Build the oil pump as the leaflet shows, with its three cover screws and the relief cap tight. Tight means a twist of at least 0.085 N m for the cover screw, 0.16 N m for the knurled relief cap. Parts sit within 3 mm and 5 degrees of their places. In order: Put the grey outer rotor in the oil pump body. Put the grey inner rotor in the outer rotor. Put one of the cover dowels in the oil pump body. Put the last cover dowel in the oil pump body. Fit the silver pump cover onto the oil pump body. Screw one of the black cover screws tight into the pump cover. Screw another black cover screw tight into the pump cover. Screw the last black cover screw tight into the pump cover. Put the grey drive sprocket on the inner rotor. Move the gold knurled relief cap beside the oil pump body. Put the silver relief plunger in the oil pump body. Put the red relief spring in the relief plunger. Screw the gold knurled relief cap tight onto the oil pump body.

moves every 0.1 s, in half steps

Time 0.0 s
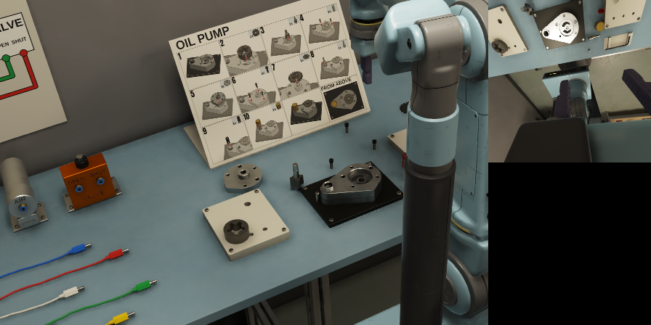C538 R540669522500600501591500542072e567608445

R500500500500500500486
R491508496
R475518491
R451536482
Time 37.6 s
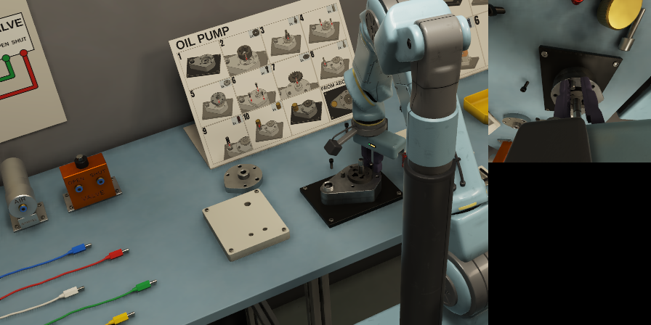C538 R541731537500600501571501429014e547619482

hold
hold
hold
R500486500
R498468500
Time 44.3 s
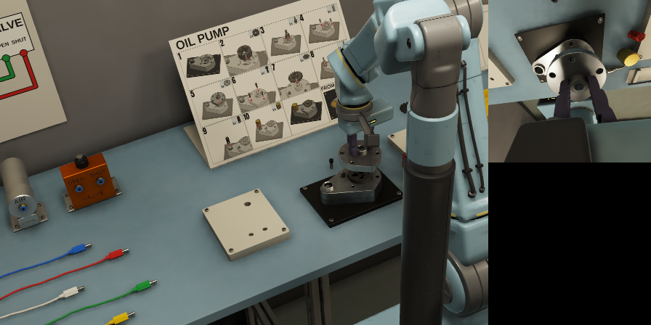C538 R533715529500600501590500544025e556613470

hold
hold
hold
R500502500
R498508498
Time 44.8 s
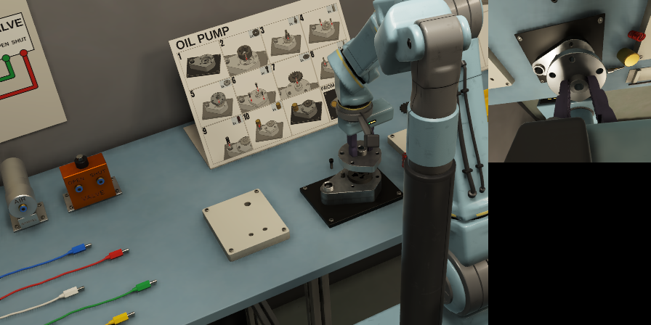C538 R533716529500600501590500544025e556613470

R498512498
R500514500
R500518500
R500520500
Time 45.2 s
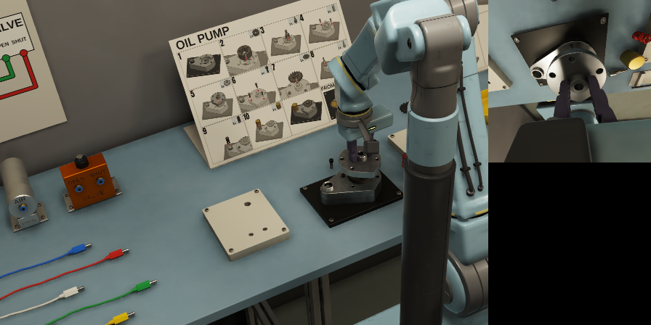C538 R533720529500600501590500544025e555614472

R500518500
R500518500
R500520500
R500520500
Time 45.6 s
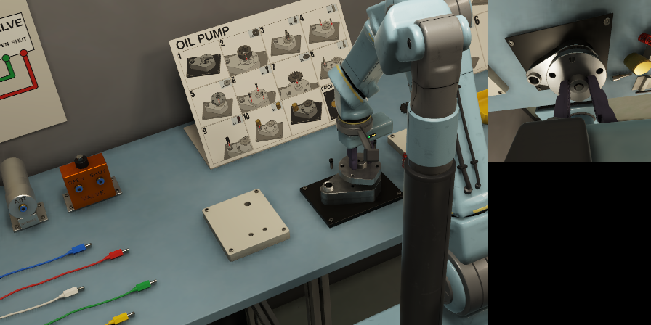C538 R533724529500600501590500544025e554615475

R500518500
R500516498
hold
hold
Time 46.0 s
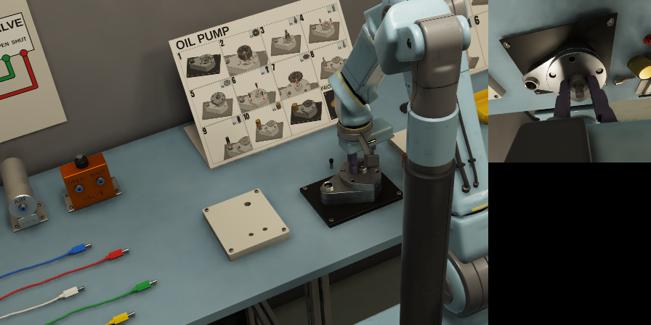C538 R533727529500600501590500544025e553616477

hold
hold
R500500500500500498510
R500500500500500498507
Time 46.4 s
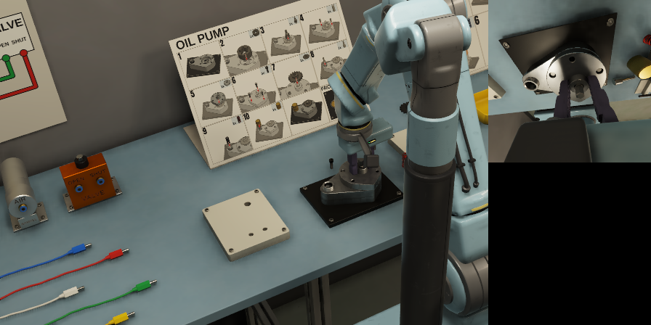C538 R533727529500600501590499544026e553616477

hold
hold
hold
hold
R500484500
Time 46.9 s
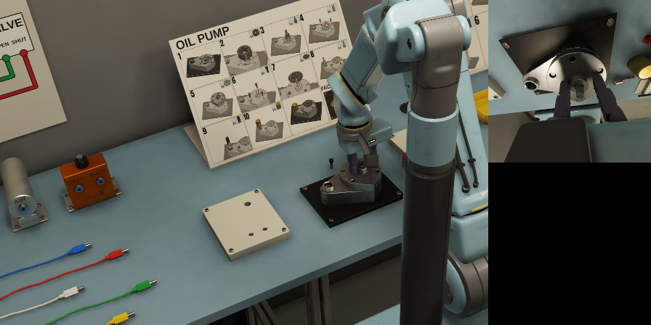C538 R533727529501600501590499544032e553616477

R498466502500496500486
R492448511500484500500
R485442525500466500500
R475460546498438500500
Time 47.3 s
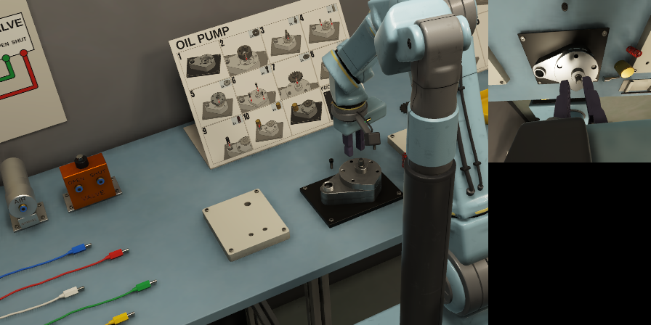C538 R531715533501600502580499560018e555614473

R465486564498414500500
R461504572500406500500
R465510562500414500500
R475532544500438500500
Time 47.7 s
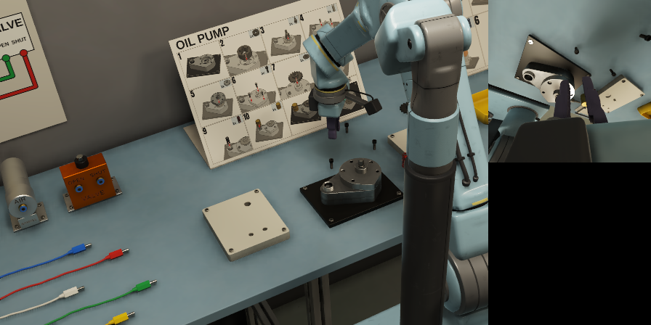C538 R524716546501600501531499595018e553619485

R487556524500468500500
R496564509
R498564502
R500550498
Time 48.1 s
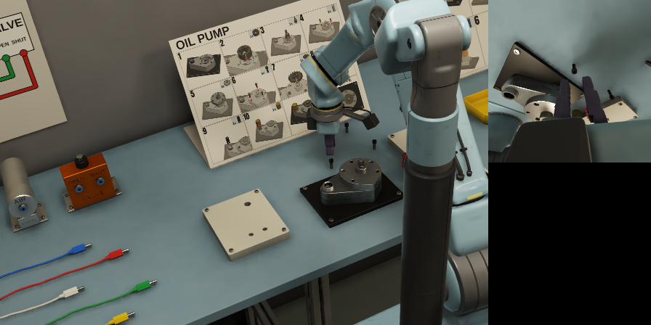C538 R522730549501600501517499599018e550625494

R500536500
R500518500
hold
hold
hold
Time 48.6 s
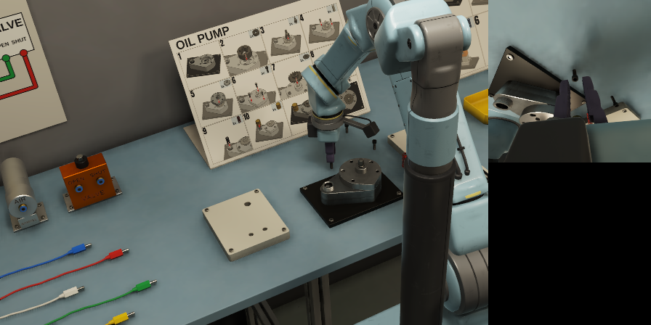C538 R522734549501600501517499598018e549627496

hold
R500506500500498502500
R502512502
R501514504
R499510504
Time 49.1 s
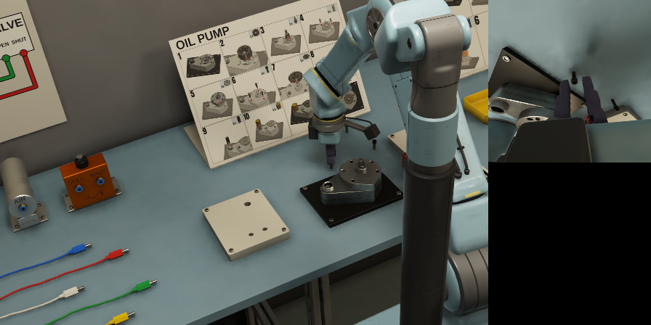C538 R522736549500600501517499599018e550628498

R500506502
hold
hold
R500500500500500500482
hold
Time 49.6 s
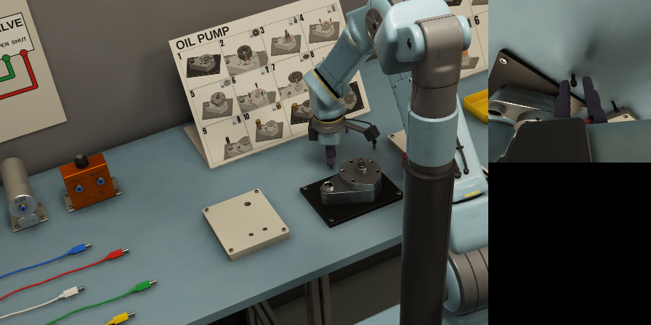C538 R522736550500600501517499599018e549628498

hold
hold
hold
hold
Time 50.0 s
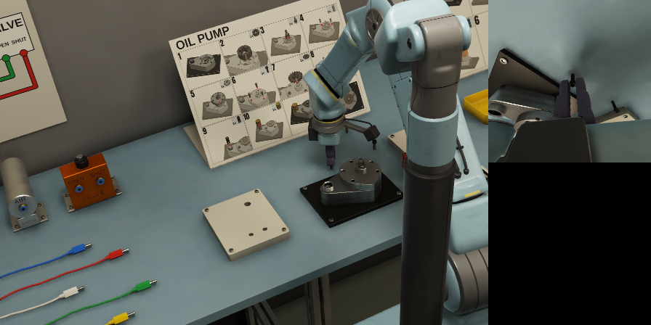C538 R522736550500600501517499599009e549628498

hold
hold
R500482500
R500462500
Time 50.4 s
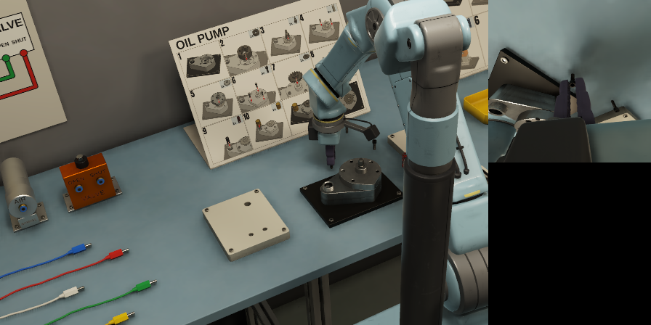C538 R522736550500600501517499599009e550628498

R500440500
R500426500
R500418500
R503420496
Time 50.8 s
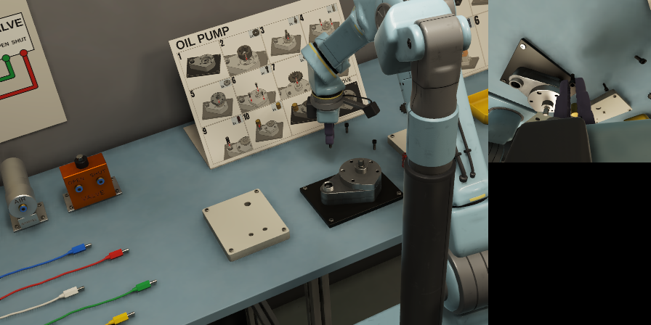C538 R522719550500600501517499599009e553622490

R518436481500496500500
R538454463500492500500
R558474444500488500500
R571494429500484500500
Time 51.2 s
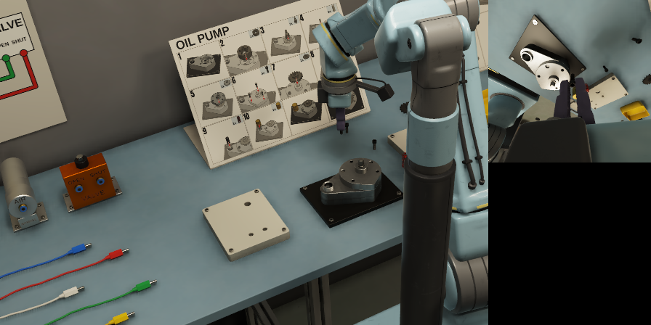C538 R530709542500600502511498599009e558616478

R576508423500482500500
R569518430498484500500
R543538458498490500500
R518554483
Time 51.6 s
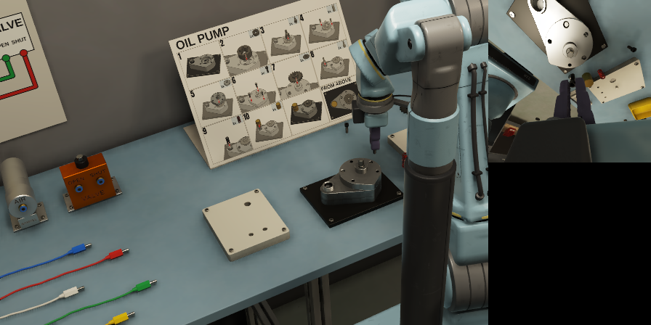C538 R544713528499600501500499600009e563612467

R503552496
R500534498
R500514498
hold
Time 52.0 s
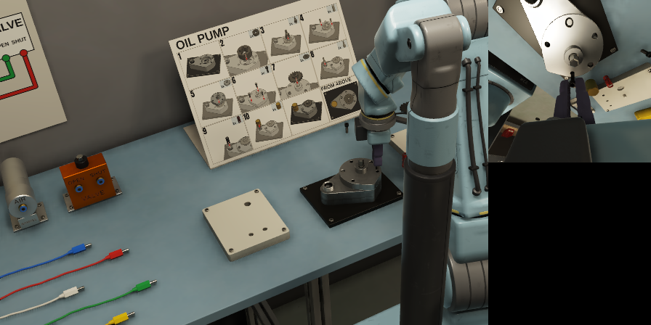C538 R544721527500600501500499600009e563613472

hold
hold
hold
R500504500
R500510500
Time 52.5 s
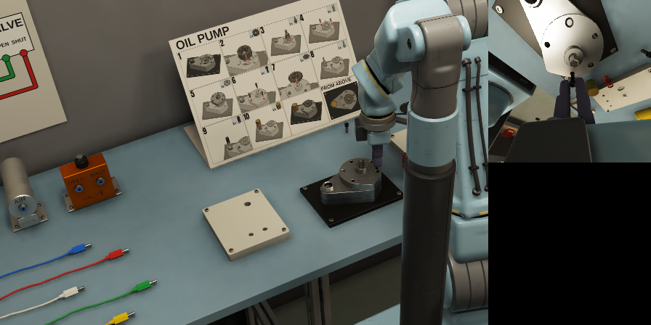C538 R544722527500600501500499600009e563613472

R500514500
R500516500
R500518500
R500516500
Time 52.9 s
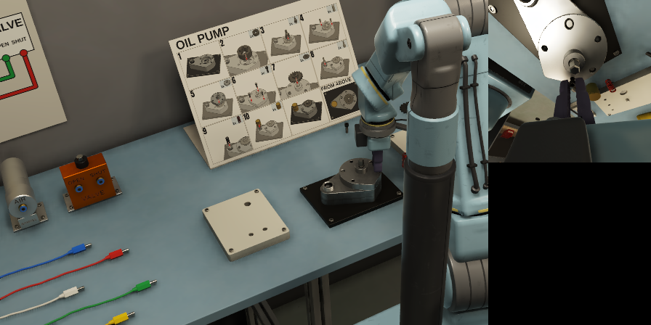C538 R544725527500600501500499600009e562614475

R500508500
hold
hold
R498500500500544500500
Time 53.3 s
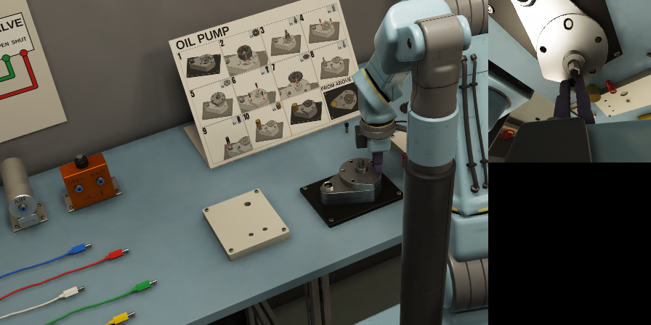C538 R544726527500600501500499600008e562614476

R496500499500590500500
R496500501500606500500
R496500501500608500500
R497500504500608500500
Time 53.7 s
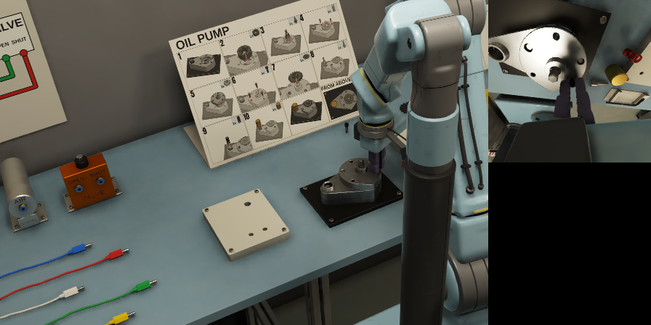C538 R543726528500600501575499566008e559614475

R497500504500608500500
R497500504500608500500
R499500504500606500500
R499500504500606500500
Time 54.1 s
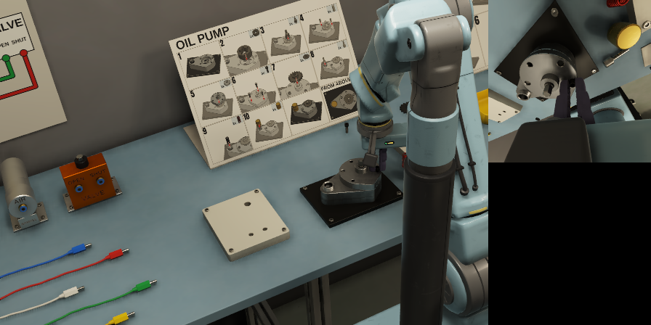C538 R543726529500600501599500489008e554615474

R499500504500606500500
R501500504500606500500
R501500504500606500500
R501500504500606502500
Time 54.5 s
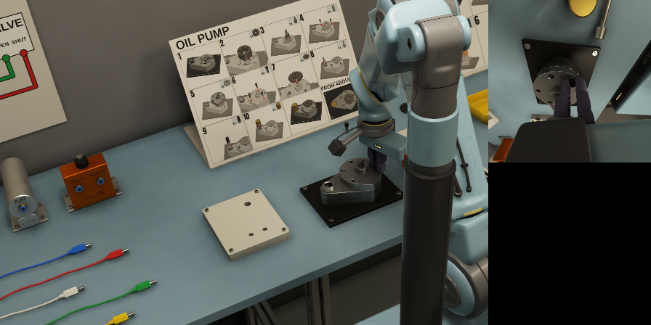C538 R543726529501600501568500426008e550615474

R501500504500606502500
R504500503500606500500
R504500503500606500500
R504502503500606500500
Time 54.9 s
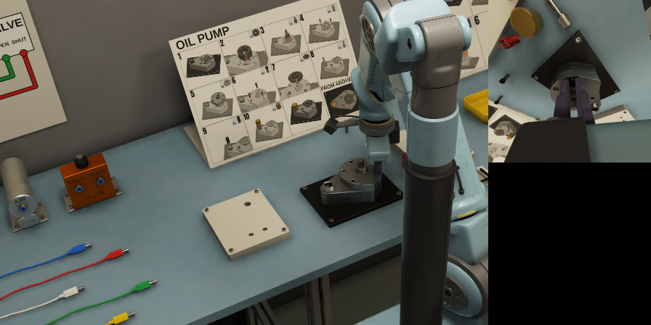C538 R544726529500600500483500402008e545616473

R502502502500606500500
R502500500502608500500
R502500500502598500500
R502500502502560500500
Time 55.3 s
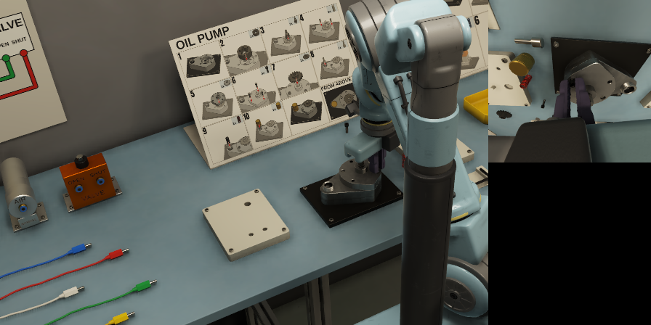C538 R545726529500600500420500440008e539617472

R500500502502522500500
R499500504
hold
R499500504500498500510
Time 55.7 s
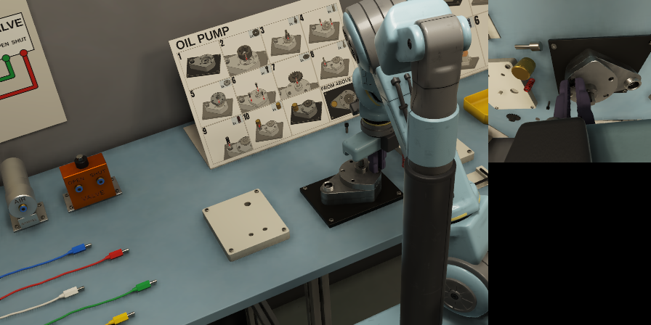C538 R545726529500600500417500444008e538618472

R499500504500498500505
hold
hold
R502500500502492500500
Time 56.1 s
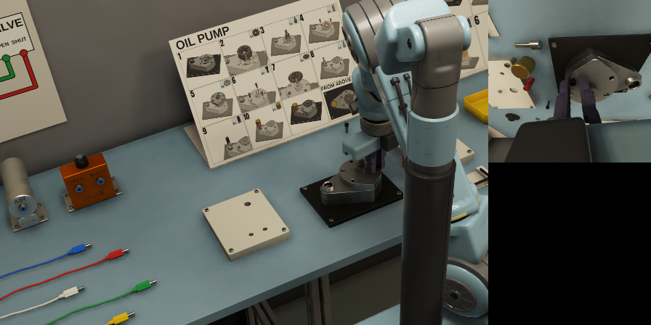C538 R545726529500600500418500443014e538618472

R502502502500450500500
R499500504500406500500
R495500505500388500500
R494500501500386500500
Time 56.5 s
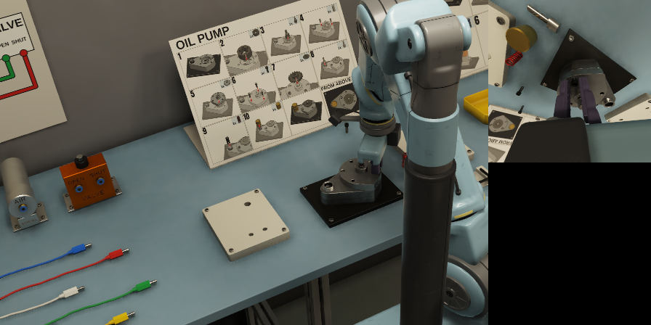C538 R545726530500600501464501407014e543617473

R494500501500384500500
R494500499498384500500
R494500499498384500500
R495500497500388500500
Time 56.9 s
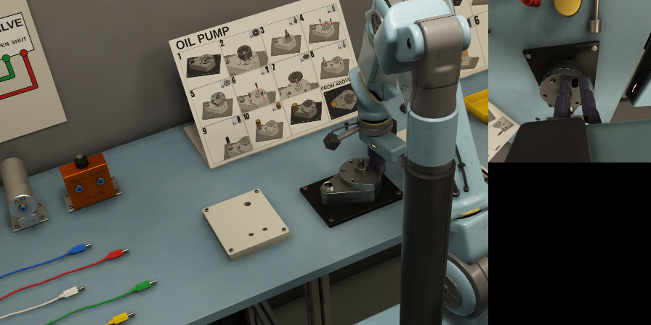C538 R543726530500600501559500419014e549616475

R495500495500392500500
R495500493500390500500
R497500493500390500500
R499500494500390500500
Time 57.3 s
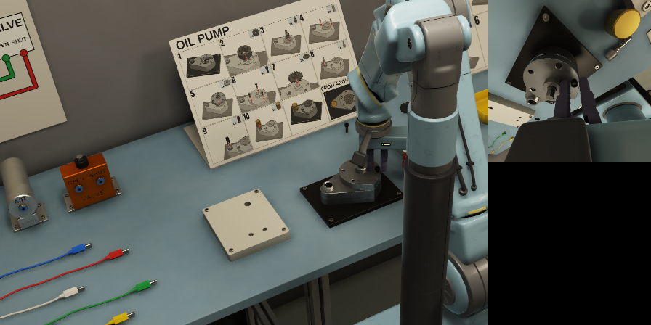C538 R542726529500600501600500490014e553615475

R501500494500392500500
R501498494500392500500
R503498495500394500500
R503500495500394500500
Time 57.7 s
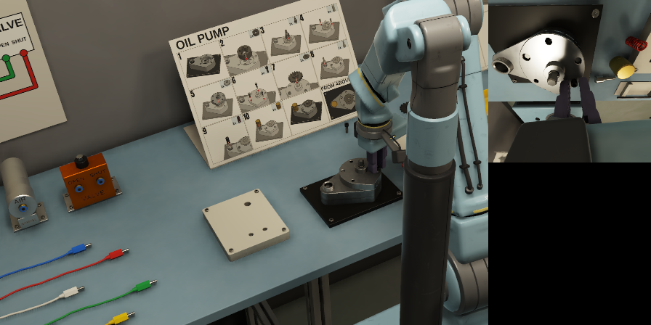C538 R543726527500600501575499566014e558615475

R505502495500396500500
R507500497500394500500
R506500499500394500500
R506500499502394500500
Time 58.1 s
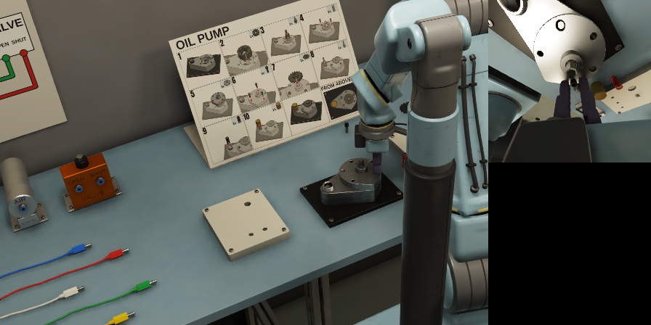C538 R544726527500600501503499600014e562614476

R506500499502394500500
R506500501500394500500
R505500503500396500486
R501500504500426500500
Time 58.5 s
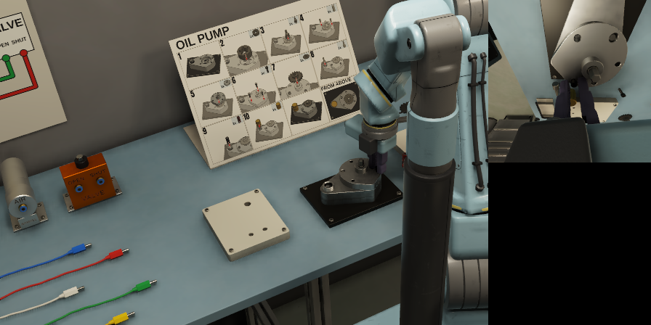C538 R545726527500600502432499573011e566615477

R499500504
R498500500500526500500
R496500497500576500500
R496500497500602500500
